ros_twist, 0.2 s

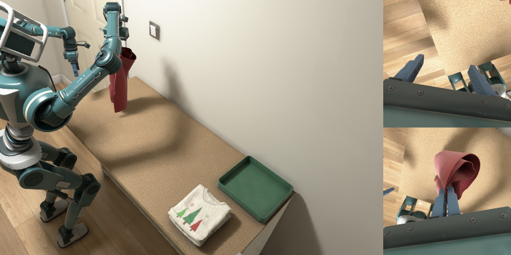R 492 -67 379, 4 0 -100, 57 -82 2, 4. L 359 170 194, -5 -18 -98, -49 -85 18, 90. Base. Camera -229 -1213 1097, 56 48 -67, 70 -71 9

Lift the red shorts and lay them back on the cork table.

right_twist: {linear: {x: 0.008, y: 0.016, z: 0.003}, angular: {x: -0.02, y: -0.03, z: 0.31}}
right_gripper: {position: 0.000}
left_twist: {linear: {x: 0.042, y: 0.040, z: 0.053}, angular: {x: -0.15, y: 0.12, z: 0.64}}
left_gripper: {position: 0.090}
cmd_vel: {linear: {x: 0.000, y: 0.000}, angular: {z: 0.00}}
